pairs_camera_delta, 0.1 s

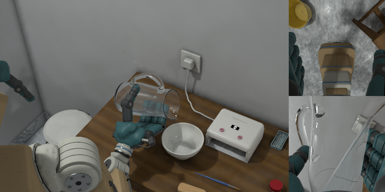R 5 19 1688, 39 -86 34, 55 51 66, 104, tips 0 -69 180, 43 61 183, 14 61 183, -14 61 183, -43 61 183. L -496 17 1669, 4 72 69, 98 -18 13, 156, tips 0 97 180, 43 -93 183, 14 -93 183, -14 -93 183, -43 -93 183. Camera 1388, -4 -71 -70

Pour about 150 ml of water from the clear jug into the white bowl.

R: position x=+1 y=-2 z=-2 rotation rx=+0.3 ry=-0.7 rz=+0.7 grip=-15 thumb thumb_x=+0 thumb_y=+25 thumb_z=+1 index index_x=+0 index_y=-13 index_z=+0 middle middle_x=+0 middle_y=-13 middle_z=+0 ring ring_x=+0 ring_y=-13 ring_z=+0 little little_x=+0 little_y=-13 little_z=+0 | L: position x=+0 y=+0 z=+0
